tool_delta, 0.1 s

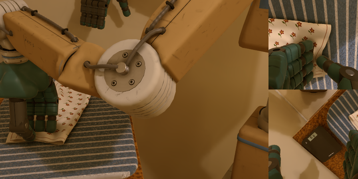R -93 249 1071, 0 100 0, -62 0 -78, 156, tips 0 -96 181, 43 93 184, 14 93 184, -14 93 184, -43 93 184. L -256 406 585, 0 100 1, -3 1 -100, 6, tips 0 21 180, 43 -11 183, 14 -11 183, -14 -11 183, -43 -11 183. Camera 515, -1 46 89, 100 1 0

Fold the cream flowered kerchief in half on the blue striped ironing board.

R500500500 L501498506500500500494t500496500i500504500m500504500r500504500l500504500
